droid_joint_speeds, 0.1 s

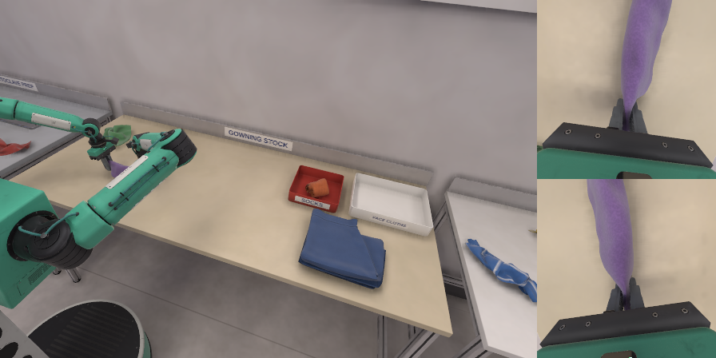R joints 112 23 -124 94 -65 57 -31, 614 -74 42, 1 16 -99, 100 -3 1, 11. L joints 113 30 -126 94 -65 59 -40, 623 136 42, 1 -15 -99, -100 3 -1, 12. Torso joints 530. Base. Camera -236 -860 901, 76 18 -62, 29 -96 7

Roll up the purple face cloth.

[0.08, 0.00, 0.08, -0.05, 0.12, 0.21, -0.05, 0.93, 0.09, 0.05, 0.05, 0.02, 0.05, 0.11, -0.02, 0.94, 0.000, 0.000, 0.000, 0.00]
